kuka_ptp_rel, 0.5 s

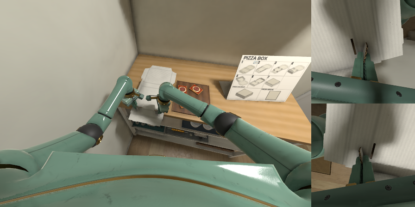R joints 45 7 -65 72 78 -99 -20, 431 -3 909, -3 14 -99, 97 25 0, 2. L joints 29 7 -20 74 67 -124 -63, 462 162 909, -8 -13 -99, -81 58 -1, 2. Torso joints 487. Base. Camera 97 4 1511, 55 3 -83, 5 -100 0

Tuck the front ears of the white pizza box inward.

R: PTP_REL {A1 -0.84, A2 -0.54, A3 1.51, A4 -0.06, A5 -4.15, A6 1.07, A7 18.93}
R: GRIP(4.1)
L: PTP_REL {A1 -0.65, A2 -1.86, A3 2.66, A4 0.00, A5 -4.63, A6 3.01, A7 16.01}
L: GRIP(4.1)
